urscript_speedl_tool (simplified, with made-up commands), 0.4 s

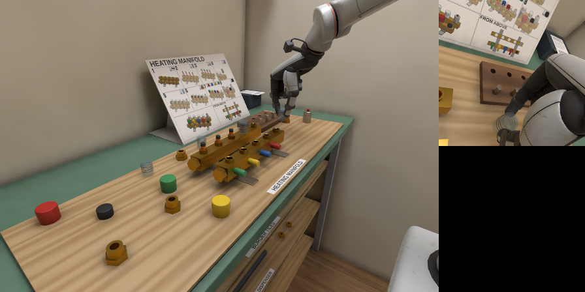R 209 220 785, 0 100 0, -39 0 92, 9, tips 20 45 176, 23 87 178, 9 62 96, -14 58 85, -30 58 77. Base. Camera 321, -1 41 91, 100 2 0

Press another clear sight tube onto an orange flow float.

speedl(in_tool([0.205, -0.061, -0.098, -0.02, 0.00, -0.02]), a=5)
rq_move(255)
set_thumb([0.002, 0.002, -0.001])
set_index([0.000, 0.000, 0.000])
set_middle([0.000, 0.000, -0.009])
set_ring([-0.002, 0.002, -0.005])
set_little([-0.001, 0.002, -0.007])
set_base([0.000, 0.000, 0.000])
